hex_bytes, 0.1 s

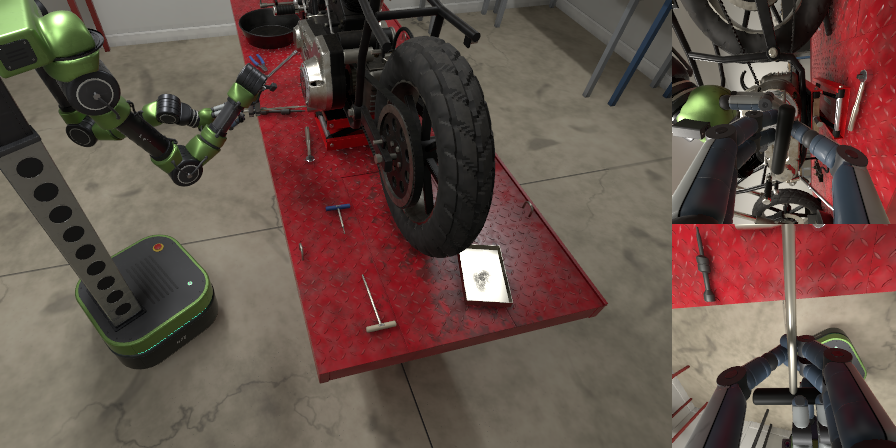R -270 942 1337, -6 97 25, 24 26 -94, 0, tips 0 -1 143, 12 5 146, -12 5 145. L -312 937 1299, 97 0 24, -5 98 18, 9, tips 0 14 143, 12 -12 146, -12 -13 145. Base. Camera 1906, 2 76 65, 100 -2 0

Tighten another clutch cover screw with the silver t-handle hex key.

800800800800800800FFF80080080080080080080080080080380E8018017FF88EFFF800800800800800800800800800800800800
